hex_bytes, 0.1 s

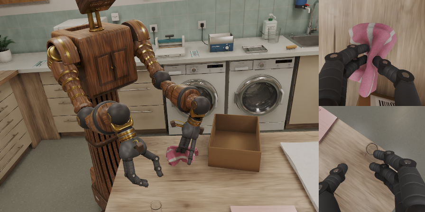R -100 612 651, 30 85 -43, -82 0 -58, 41, tips 0 -56 145, 23 12 147, 0 3 143, -23 11 147. L 41 737 970, -37 93 3, 5 -1 100, 4, tips 0 9 144, 23 -15 147, 0 -13 147, -23 -103 128. Camera 827, -4 47 88, 100 9 0

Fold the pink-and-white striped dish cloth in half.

800800800800800800AEA8008008008008008008008008008008008007F47D582C83380277CFFF800800800800800800800800800800800800
